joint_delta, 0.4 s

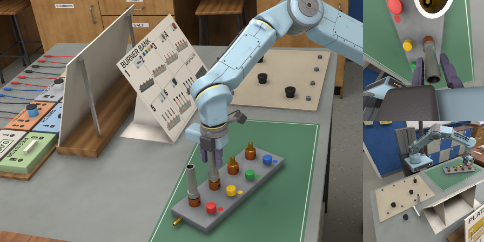R joints -10 52 47 78 -61 78 -32, 558 342 112, 0 0 -100, 95 -32 0, 31. Torso joints 518. Base. Camera 261 1320 860, 31 -80 -52, -95 -30 -11

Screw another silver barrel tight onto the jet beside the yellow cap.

R513503519509484504329500 B500500500
